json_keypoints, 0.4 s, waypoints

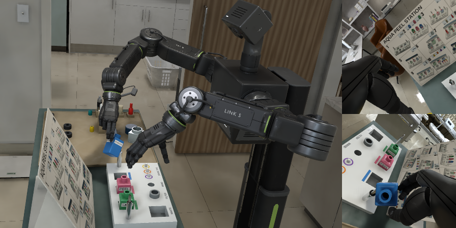R 502 -58 164, 1 -9 -100, 20 97 -9, 31, tips 13 25 103, 16 76 105, 5 61 105, -8 34 49, -18 34 44. L 455 349 287, 0 -1 -100, -100 0 0, 81, tips 13 10 103, 18 -89 104, 3 -90 105, -11 -90 102, -24 -88 86. Base. Camera 677 1288 836, -25 -88 -39, -97 23 11
{"right": {"points": [501.0, -46.8, 283.3, 496.4, -83.0, 166.2, 506.8, -33.3, 161.5], "thumb": [13.2, 24.9, 102.9], "index": [15.8, 76.3, 105.0], "middle": [4.7, 60.7, 104.8], "ring": [-8.1, 34.5, 48.6], "little": [-17.6, 33.8, 43.6]}, "left": {"points": [455.2, 349.8, 407.4, 404.5, 348.8, 287.6, 505.1, 348.9, 287.3], "thumb": [12.6, 10.3, 103.3], "index": [17.7, -89.0, 104.3], "middle": [3.3, -89.5, 105.3], "ring": [-10.6, -90.1, 102.1], "little": [-23.7, -87.9, 85.7]}, "base": [0.0, 0.0, 0.000]}

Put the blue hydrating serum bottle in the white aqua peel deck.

{"right": {"points": [511.8, -170.3, 278.0, 500.0, -204.1, 160.1, 520.1, -152.6, 156.4], "thumb": [12.4, 15.4, 104.6], "index": [20.0, 62.6, 105.1], "middle": [5.5, 63.4, 105.3], "ring": [-8.1, 33.4, 52.6], "little": [-17.1, 32.3, 47.7]}, "left": {"points": [452.7, 341.6, 410.7, 402.3, 341.6, 290.8, 502.9, 341.7, 290.7]}, "base": [-0.3, -0.7, -0.002]}
